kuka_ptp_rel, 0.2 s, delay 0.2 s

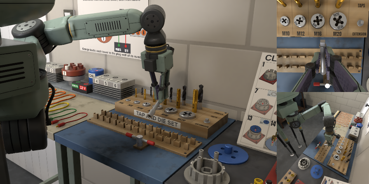R joints -56 110 73 112 75 92 -60, 693 -32 131, 20 1 -98, 1 -100 0, 11. Torso joints 618. Base. Camera -40 -521 416, 75 59 -30, 62 -78 1

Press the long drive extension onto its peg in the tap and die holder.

PTP_REL {A1 3.60, A2 -0.45, A3 0.06, A4 2.00, A5 8.95, A6 -1.56, A7 -5.00}
GRIP(0.0)
SET_torso({t1 -0.9})
